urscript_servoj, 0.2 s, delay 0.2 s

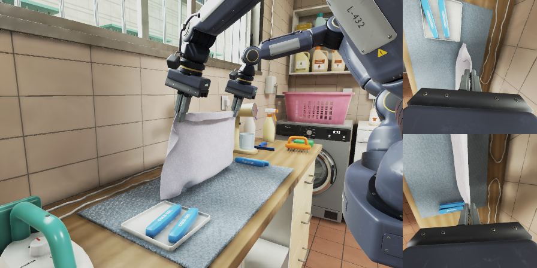R joints 11 34 30 84 -45 62 -59, 574 -193 223, 27 0 -96, 96 0 27, 3. L joints 1 34 21 81 -40 61 -59, 584 157 237, 29 -1 -96, 96 0 29, 3. Torso joints 524. Base. Camera 187 697 305, 51 -84 -17, -86 -52 1
servoj([0.1956, 0.5895, 0.5199, 1.4646, -0.7858, 1.0783, -1.0349]) # right
rq_move(248) # right
servoj([0.0176, 0.5938, 0.3675, 1.4164, -0.7043, 1.0570, -1.0276]) # left
rq_move(248) # left
set_torso([0.524])
set_base([0.000, 0.000, 0.0000])

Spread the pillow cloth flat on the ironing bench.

servoj([0.1476, 0.6143, 0.5101, 1.3144, -0.8445, 1.0355, -1.0592]) # right
rq_move(245) # right
servoj([-0.0111, 0.6289, 0.3523, 1.2836, -0.7679, 0.9959, -1.0462]) # left
rq_move(252) # left
set_base([0.000, 0.000, 0.0001])
